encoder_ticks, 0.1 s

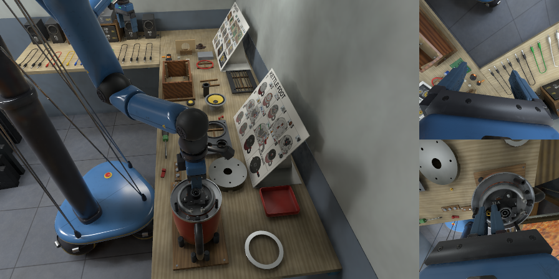R joints 84 19 86 0 -104 131, 127 -681 219, 0 0 -100, -58 -81 0, 13. L joints 12 18 97 0 -114 -3, 520 309 271, 0 0 -100, -16 99 0, 94. Torso joints 827. Base. Camera -157 -1033 841, 49 51 -70, 72 -69 0
3007,2259,3024,2049,862,3544,13,2184,2249,3147,2048,747,2016,94,827,0,0,2048

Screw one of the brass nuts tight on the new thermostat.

3002,2262,3043,2049,841,3299,17,2184,2249,3147,2048,747,2016,94,827,0,0,2048
